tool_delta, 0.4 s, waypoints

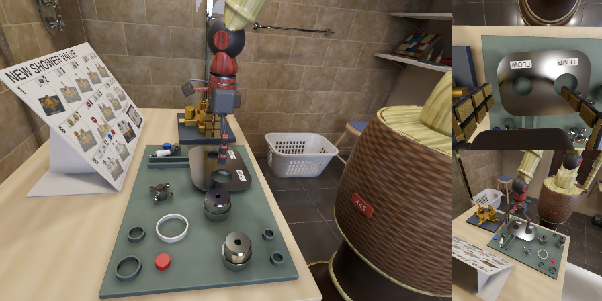R -1 320 540, -2 100 0, 21 0 -98, 131. Camera 372, 4 51 86, 100 -8 0

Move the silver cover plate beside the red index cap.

R500500525501498500500
